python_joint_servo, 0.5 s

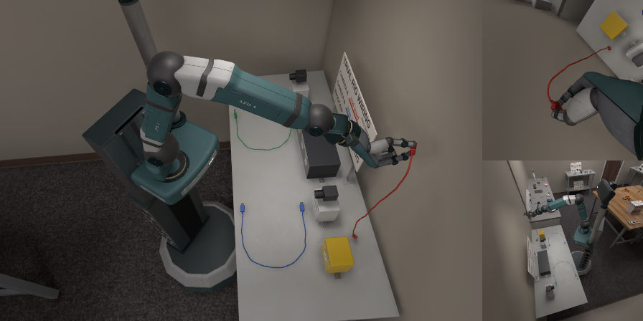R joints -21 14 98 3 162, 704 243 1415, 83 52 18, 30 -15 -94, 5, tips 15 32 124, 16 58 125, 6 45 62. Torso joints 778. Base. Camera 615 -296 2024, -34 43 -84, 84 54 -6
arm.servo_j([-0.366, 0.246, 1.713, 0.050, 2.826])
arm.gripper.move(0.005)
arm.move_thumb(0.015, 0.032, 0.124)
arm.move_index(0.016, 0.058, 0.125)
arm.move_middle(0.006, 0.045, 0.062)
torso.move(0.778)
base.move(0.000, 0.000, 0.000)

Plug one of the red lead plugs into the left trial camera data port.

arm.servo_j([-0.410, 0.195, 1.717, 0.045, 2.826])
arm.gripper.move(0.000)
arm.move_thumb(0.019, 0.062, 0.111)
arm.move_index(0.022, 0.029, 0.111)
arm.move_middle(0.006, 0.044, 0.063)
